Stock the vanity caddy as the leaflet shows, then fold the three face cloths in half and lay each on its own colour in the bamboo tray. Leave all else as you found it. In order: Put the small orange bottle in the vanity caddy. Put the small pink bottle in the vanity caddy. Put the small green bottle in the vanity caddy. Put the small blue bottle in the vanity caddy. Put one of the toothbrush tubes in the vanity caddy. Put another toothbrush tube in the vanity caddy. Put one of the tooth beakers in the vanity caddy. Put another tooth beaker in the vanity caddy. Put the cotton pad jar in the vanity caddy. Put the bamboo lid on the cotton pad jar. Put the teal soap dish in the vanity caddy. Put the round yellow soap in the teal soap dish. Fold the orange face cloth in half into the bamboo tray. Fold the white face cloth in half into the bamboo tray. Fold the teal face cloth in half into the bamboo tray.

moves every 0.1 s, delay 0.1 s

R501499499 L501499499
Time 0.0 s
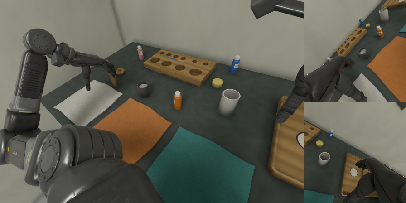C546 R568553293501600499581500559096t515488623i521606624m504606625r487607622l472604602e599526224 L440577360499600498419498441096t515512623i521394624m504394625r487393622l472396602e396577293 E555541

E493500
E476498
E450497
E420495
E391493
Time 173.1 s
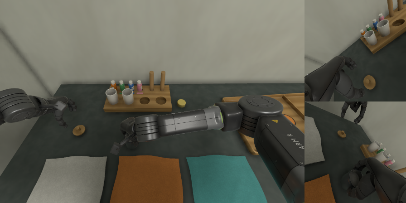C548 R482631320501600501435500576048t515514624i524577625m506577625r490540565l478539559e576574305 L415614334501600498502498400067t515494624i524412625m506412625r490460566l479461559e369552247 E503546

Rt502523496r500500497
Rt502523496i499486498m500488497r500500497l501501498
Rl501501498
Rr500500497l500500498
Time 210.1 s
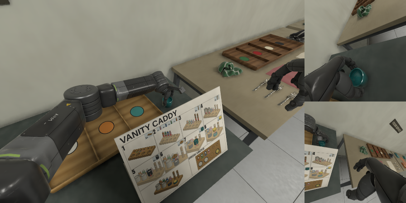C545 R594561319501600500509499600065t515507624i523587626m506587625r490540566l478539559e637540237 L523634391500600498458498409061t515491624i524415625m506414625r490460566l479461559e450572322 E514543

Lt500495500i500505500m500505500
Lt500496500i500505500m500505500
Lt500496500i500501500m499500500
Li500502500m500502500
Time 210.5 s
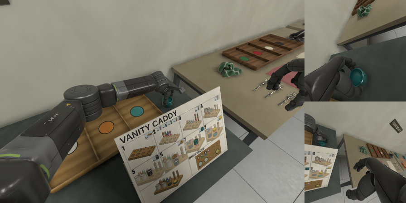C545 R594561319501600500509499600065t515507624i523587626m506587625r490540566l478539559e637540237 L523634391500600498458498409052t515486624i524420625m506419625r490460566l479461559e450572322 E514543

Lt500488499i499506499m500506499r500499498l500500499
Lt501480497i499510499m500511498r500500497l500500497
Lt501478496i499512498m500512497
Lt501477495i499513498m500513497r500500497
Lr500500497l501499498
Ll501499498
Lt501477496r500500497l501499498
Ll500500498
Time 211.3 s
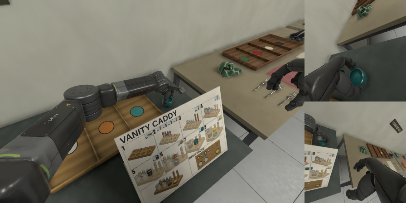C545 R594561319501600500509499600065t515507624i523587626m506587625r490540566l478539559e637540237 L523634391500600498458498409049t515485624i524421625m506420625r490460561l479460554e450572322 E514543

L499494500
L499487500r500499497l500500498
L499475500500501499500
L500465499500502500500e495481504
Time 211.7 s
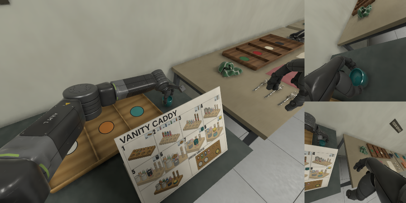C545 R594561319501600500509499600065t515507624i523587626m506587625r490540566l478539559e637540237 L523630391501600498458498409049t515485624i524421625m506420625r490459557l479460552e449570323 E514543

L502459495500503500500r500499499l500499499e494478505
L505460489500504500500e494480504
L507465483500505500500
L511467480500505500500t502476495r500499499
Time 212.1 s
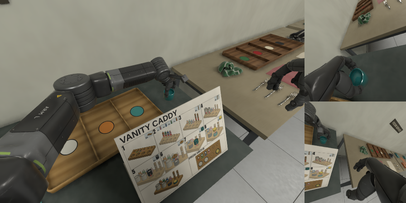C545 R594561319501600500509499600065t515507624i523587626m506587625r490540566l478539559e637540237 L525615387500600498453499412049t515485624i524421625m506420625r490458557l478459551e446562324 E514543

L512469479500505500500
L511468478
L511467477500502500500
L512468476
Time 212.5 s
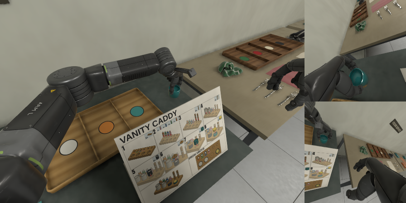C545 R594561319501600500509499600065t515507624i523587626m506587625r490540566l478539559e637540237 L531602378500600498449499414049t515485624i524421625m506420625r490458556l478459551e445557325 E514543

L512472478e505484501
L509480483
L505488489
L502494495
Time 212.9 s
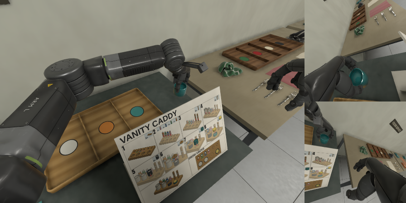C545 R594561319501600500509499600065t515507624i523587626m506587625r490540566l478539559e637540237 L535594372500600498448499414049t515485624i524421625m506420625r490458556l478459551e447553325 E514543

hold
hold
hold
B499502502
B496509510
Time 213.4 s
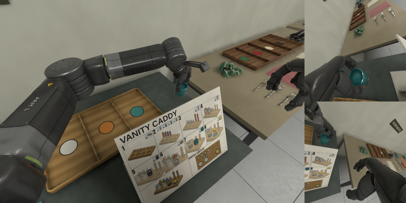C545 R593561319501600500509499600065t515507624i523587626m506587625r490540566l478539559e637540237 L535594371500600498448498414049t515485624i524421625m506420625r490458556l478459551e447552325 E514543

B491518521
B485528533
B479537543
L495498498500500499500 B475545552
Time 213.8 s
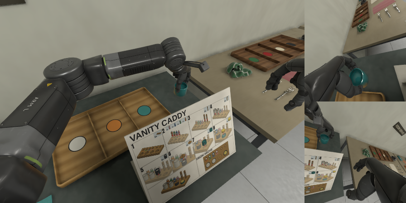C545 R592562319501600500509500600065t515507624i523587626m506587625r490540566l478539559e633539239 L534594371500600498448498414049t515485624i524421625m506420625r490458556l478459551e440552323 E514543

B471550560
B468555566
B466559570
B465560572
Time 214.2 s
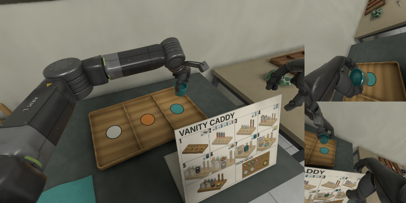C545 R593561319501600500509500600065t515507624i523587626m506587625r490540566l478539559e633540239 L535594371500600498448498414049t515485624i524421625m506420625r490458556l478459551e440552322 E514543

B465559572
B465559571
B468556567
B470552562
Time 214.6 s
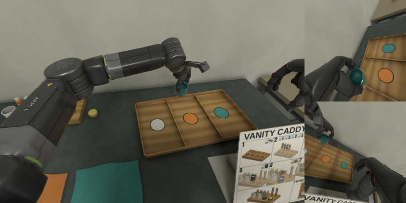C545 R594561319501600500509500600065t515507624i523587626m506587625r490540566l478539559e635540239 L535594371500600498448498414049t515485624i524421625m506420625r490458556l478459551e442552323 E514543

B474546555
B478539546
B483531536
B489521525
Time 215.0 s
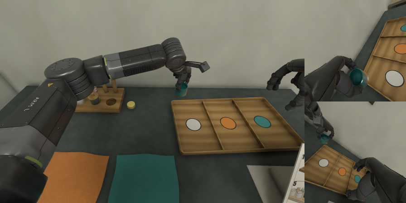C545 R594561319502600500509499600065t515507624i523587626m506587625r490540566l478539559e637540238 L536594371501600498448499414049t515485624i524421625m506420625r490458556l478459551e446553324 E514543

B494511514
B499507506
B503513505
B506526510
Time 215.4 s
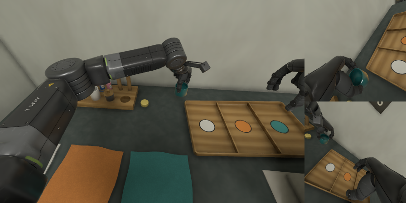C545 R594561319501600501509499600065t515507624i523587626m506587625r490540566l478539559e636540239 L536594372500600498448498415049t515485624i524421625m506420625r490458556l478459551e446553326 E514543

B508540516
B509551521
B511559524
B511563525
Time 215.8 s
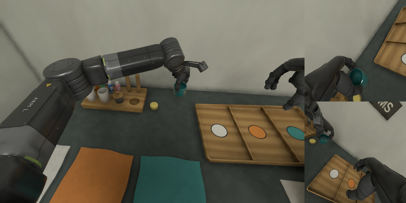C545 R592561320501600500509500600065t515507624i523587626m506587625r490540566l478539559e633539241 L534594372500600498448498414049t515485624i524421625m506420625r490458556l478459551e441553326 E514543

B511561524
B511557523
B510551521
B508540517
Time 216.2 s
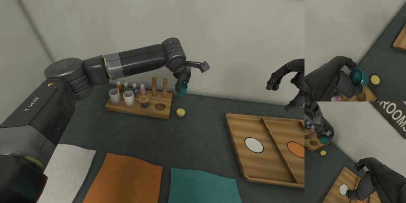C545 R594561319501600500509499600065t515507624i523587626m506587625r490540566l478539559e636540239 L535594371500600498448498414049t515485624i524421625m506420625r490458556l478459551e445552326 E514543

B505527511
B503513505
hold
hold
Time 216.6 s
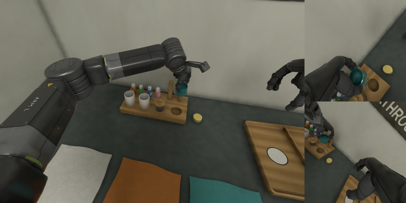C545 R594561318502600500509500600065t515507624i523587626m506587625r490540566l478539559e640540236 L536594371501600498448499414049t515485624i524421625m506420625r490458556l478459551e449552324 E514543

hold
hold
hold
hold
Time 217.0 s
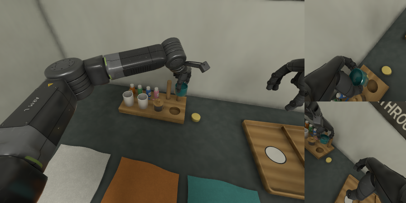C545 R593561319501600500509499600065t515507624i523587626m506587625r490540566l478539559e637540238 L535594372500600498448498414049t515485624i524421625m506420625r490458556l478459551e446553325 E514543

hold
hold
hold
hold
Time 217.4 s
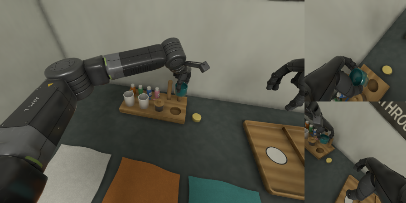C545 R594561319501600500509499600065t515507624i523587626m506587625r490540566l478539559e637540237 L535594371500600498448498414049t515485624i524421625m506420625r490458556l478459551e447553325 E514543

R498506503500499500500 L497501499
R499514508 L495505498501501501500
R500522512500498500500 L495510497501501503500
R500527515500497500500 L495511496501501504500
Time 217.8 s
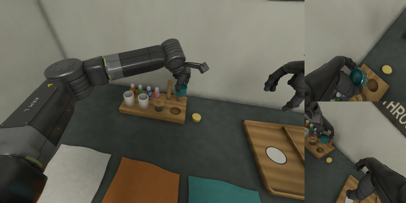C545 R594565321501600500508500600065t515507624i523587626m506587625r490540566l478539559e637542238 L534596371499600499448499415049t515485624i524421625m506420625r490458556l478459551e446554325 E514543

R499530516500497500500 L495513495501501504500
R498531516501497500500 L495514496502501503500
R498531517501497499500 L496514497502502503500t503477495r499499500
R499531518501497499500 L497513498502502503500
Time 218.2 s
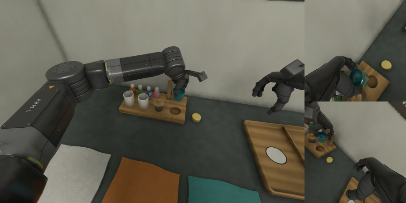C545 R594578328501600500503500600065t515507624i523587626m506587625r490540566l478539559e637547241 L533602370494600501447497415049t515485624i524421625m506420625r490458556l478459551e446556325 E514543

R499530518500497500500 L498513498
R499529516500497500500e497508510 L498513499500500501500
R500529516501497500500e497508509 L499513499
R500528516501497500500 L499513499
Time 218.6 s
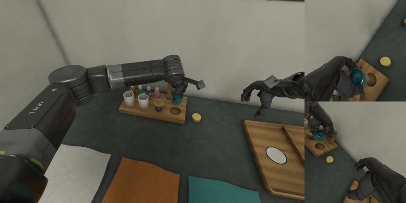C545 R594591336501600500499500600065t515507624i523587626m506587625r490540566l478539559e635550245 L532608370491600502446497416049t517485624i524421625m506420625r489457556l478459551e446559325 E514543

R500529516500497500500 L500513499e502504499
R501530516500497500500 L500514500
R501531516501497499500 L500514501t500477495
R501532517501497499500 L500514501
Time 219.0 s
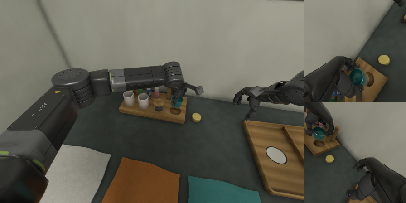C545 R595604343501600500494500600065t515507624i523587626m506587625r490540566l478539559e633556250 L533614370491600502446497416049t517485624i524421625m506420625r489457556l478459551e447561324 E514543

R500530517501497500500 L501513501
R501528517500497500500 L501514502
R501523514500497500500 L500511502
R499516510 L500507501
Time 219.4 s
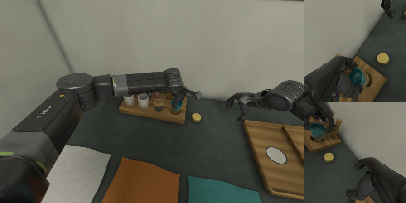C545 R595616350501600500490500599065t515507624i523587626m506587625r490540566l478539559e630561256 L533621371491600502446496416049t516485624i524421625m506420625r489457556l478459551e449565324 E514543

R499508504 L500503500
hold
hold
hold
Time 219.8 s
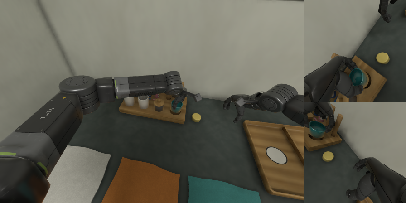C545 R595620352501600500489500599065t515507624i523587626m506587625r490540566l478539559e629562256 L534622371491600502446497416049t516485624i524421625m506420625r489457556l478459551e449565324 E514543

hold
L498499500
L497500500501500499500
L496502500
L497504499501500499500
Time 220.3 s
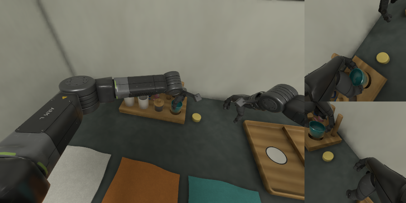C545 R595620352501600500489500599065t515507624i523587626m506587625r490540566l478539559e629562256 L533623371492600502446498416049t516485624i524421625m506420625r489457556l478459551e448566324 E514543

L498504499501500499500
L498504499
L498503500
L499502500
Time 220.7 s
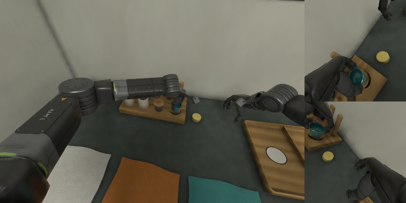C545 R595620352501600500489500599065t515507624i523587626m506587625r490540566l478539559e629562256 L533625371493600503445499416049t516485624i524421625m506420625r489457556l478459551e448567323 E514543

L499500499
hold
hold
hold
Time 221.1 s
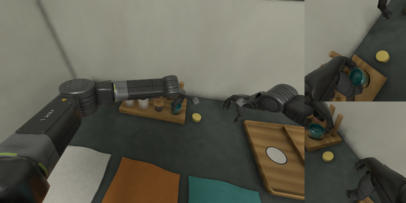C545 R595620352501600500489500599065t515507624i523587626m506587625r490540566l478539559e629562256 L533626371493600503446499416049t516485624i524421625m506420625r489457556l478459551e448568323 E514543

hold
L500499499
L501499498
hold
L501498498
hold
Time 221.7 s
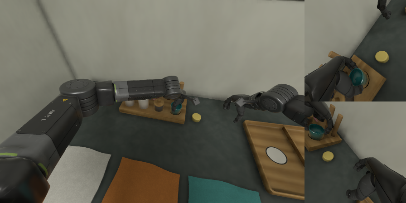C545 R595620352501600500489500599065t515507624i523587626m506587625r490540566l478539559e629562256 L533626371493600503446499416049t516485624i524421625m506420625r489457556l478459551e448568323 E514543

L500499499
L499500499
L499501499t500477496i498512499
L499501499
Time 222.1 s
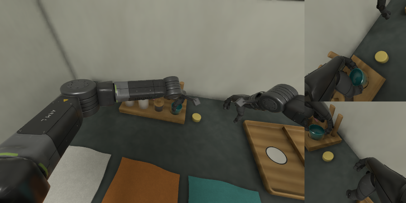C545 R595620352501600500489500599065t515507624i523587626m506587625r490540566l478539559e629562256 L534627371493600503446499416049t516485624i524421625m506420625r489457556l478459551e449568323 E514543

L499501499
L499501499
L499501499
hold
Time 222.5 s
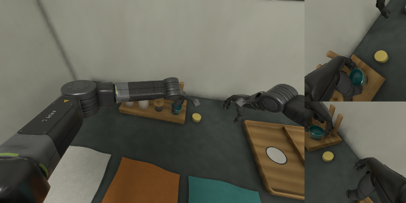C545 R595620352501600500489500599065t515507624i523587626m506587625r490540566l478539559e629562256 L534628371493600503446499416049t515485624i523422626m506420625r489457556l478459551e449569323 E514543

L499499499
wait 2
L498499500500500499500
L497500501499500498500
L497501501498500497500
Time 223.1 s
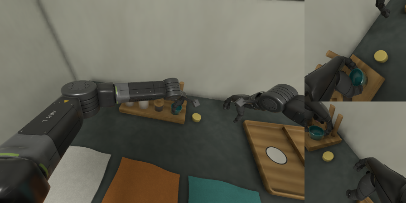C545 R595620352501600500489500599065t515507624i523587626m506587625r490540566l478539559e629562256 L533629371493600503446499416049t515485624i523422626m506420625r489457556l478459551e448569323 E514543

L497501501497500496500
L497502500497500496500
L497502500498500497500e497500500
L498503500499500498500
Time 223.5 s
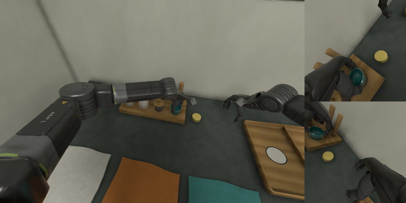C545 R595620352501600500489500599065t515507624i523587626m506587625r490540566l478539559e629562256 L533630371498600499445498416049t514485624i523422626m506420625r489457556l478459551e446571322 E514543

L499503500
L499503499
L499502499
Lt502476495
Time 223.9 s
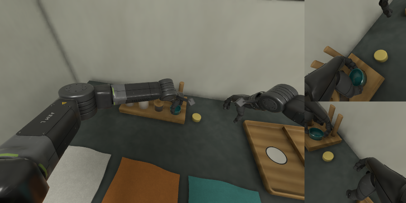C545 R595620352501600500489500599065t515507624i523587626m506587625r490540566l478539559e629562256 L533632371499600499445498416049t514485624i523422626m506420625r489457556l478459551e446571322 E514543

hold
hold
L499499499t501488499i499506500m500506499
Lt500501500i500501500m500501500
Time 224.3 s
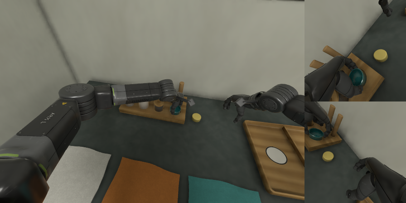C545 R595620352501600500489500599065t515507624i523587626m506587625r490540566l478539559e629562256 L533632371499600499445498416049t515485624i523421626m506420625r489457556l478459551e446571322 E514543

Li500499500m500499500
Lt500501500i500498500m500498500
Lt500501500i500498500m500498500
Lt500502500i500497500m500497500
Lt500507500i500494500m500494500r500502503l500500502
Lt500506500m500495500r500503504l500501503
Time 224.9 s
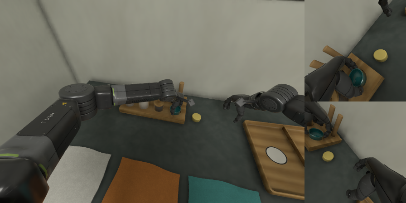C545 R595620352501600500489500599065t515507624i523587626m506587625r490540566l478539559e629562256 L533632371499600499445498416058t514490624i524417626m506416625r490457557l478459552e446571322 E514543

Lt501504500m500498500r500502507l501502506
Lt501500500l501502505
Lr500500504l500500503
Ll500500502
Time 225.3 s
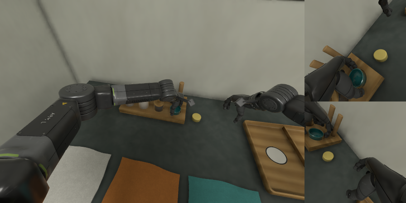C545 R595620352501600500489500599065t515507624i523587626m506587625r490540566l478539559e629562256 L533632371499600499445498416064t515493624i524413626m506413625r490460564l478460557e446571322 E514543

Lr500500502l500500502
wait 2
L498492499
L498484499
L498474500
